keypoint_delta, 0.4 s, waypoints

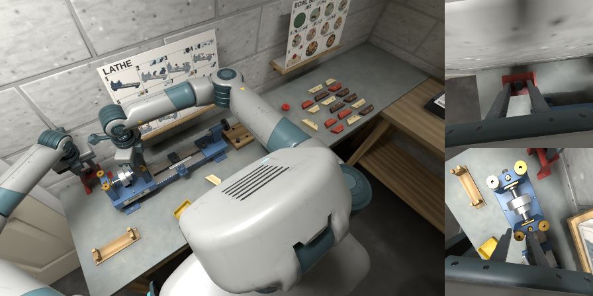R -286 732 422, 0 100 0, -3 0 100, 35. L -527 819 457, -12 98 17, 81 0 59, 41. Base. Camera 926, 1 82 58, 100 -1 0

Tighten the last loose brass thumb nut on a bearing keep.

R500500500500500536502500466 L500500500500500500500500500 B500500500
